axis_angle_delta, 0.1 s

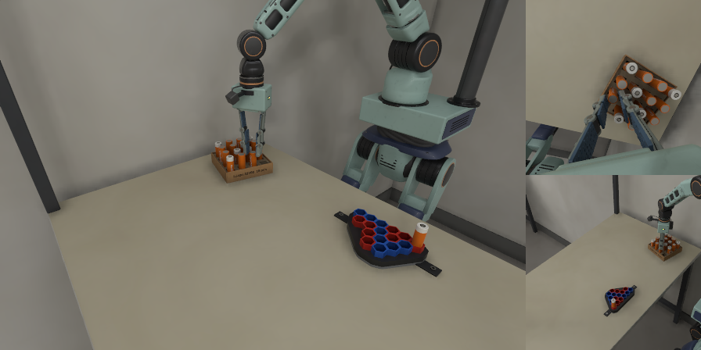R 493 -183 87, 0 0 -100, 52 -85 0, 26. Base. Camera 978 472 462, -54 -68 -50, -78 62 0

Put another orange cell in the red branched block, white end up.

position: 0.0 0.0 0.0; gripper: 1.2
base: 0.0 0.0 0.0
